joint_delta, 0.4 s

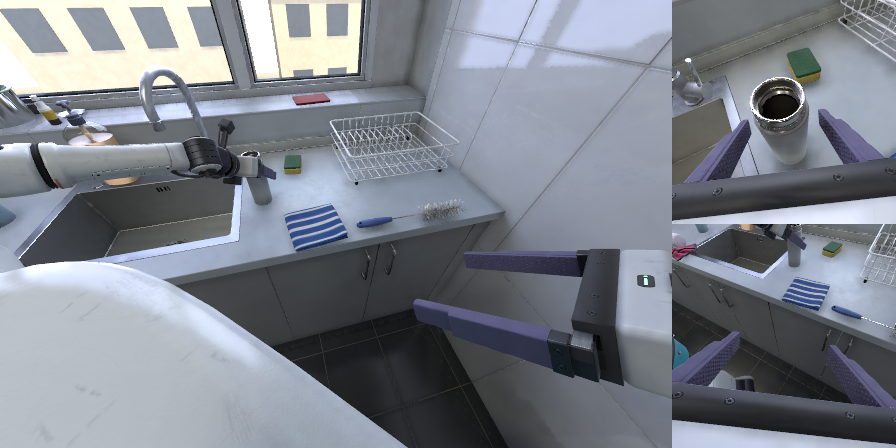R joints 47 38 -30 136 -94 82 12, 349 -16 233, 14 76 -63, 93 -32 -18, 128. L joints -44 92 27 106 -140 45 69, 531 567 101, 68 33 -66, 43 -90 0, 100. Torso joints 330. Camera 140 41 500, 60 36 -72, 51 -86 0

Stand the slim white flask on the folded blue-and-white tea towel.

R500500500499501500499500 L464557481457491447561460
